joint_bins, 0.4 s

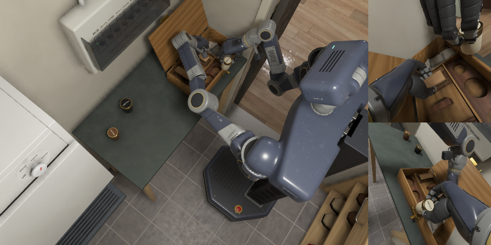R joints 33 25 -21 121 39 -108 -23, 424 -192 1003, 4 3 -100, 81 59 5, 32, tips 15 22 124, 22 68 126, 4 70 125, -12 63 121, -28 65 109. L joints -22 76 -54 14 89 -69 -66, 565 -185 932, -5 -3 -100, 4 100 -3, 29, tips 15 -26 125, 21 -70 125, 4 -70 125, -13 -69 121, -27 -67 110. Torso joints 611. Base. Camera 156 540 2120, 20 -31 -93, -79 -61 3

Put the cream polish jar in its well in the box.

128 128 128 128 128 128 128 47 128 128 128 128 128 128 128 128 128 128 128 128 128 128 128 127 126 129 125 128 130 125 37 128 128 128 128 128 128 128 128 128 128 128 128 128 128 128 128 128 128 128
